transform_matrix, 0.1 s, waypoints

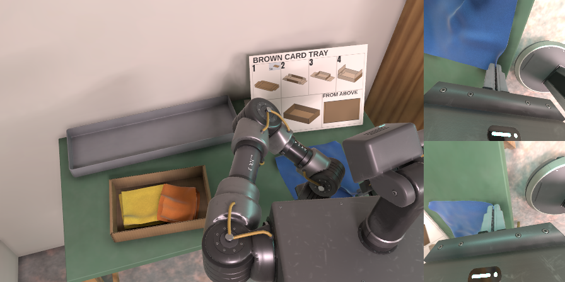R 420 -211 22, 29 13 -95, -93 -18 -31, 2. L 379 -14 21, 33 -7 -94, -93 -22 -31, 2. Base. Camera -242 295 1203, 61 -2 -79, -6 -100 -2
right matrix: 0.214 -0.933 0.288 0.420 -0.974 -0.183 0.131 -0.211 -0.069 -0.309 -0.949 0.022; gripper: 0.002
left matrix: 0.185 -0.925 0.331 0.379 -0.973 -0.221 -0.073 -0.014 0.140 -0.308 -0.941 0.021; gripper: 0.002
base: 0.000 0.000 0.000

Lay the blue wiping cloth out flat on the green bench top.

right matrix: 0.214 -0.938 0.274 0.422 -0.974 -0.185 0.127 -0.213 -0.068 -0.295 -0.953 0.022
left matrix: 0.185 -0.925 0.331 0.379 -0.973 -0.221 -0.073 -0.014 0.140 -0.309 -0.941 0.022; gripper: 0.005
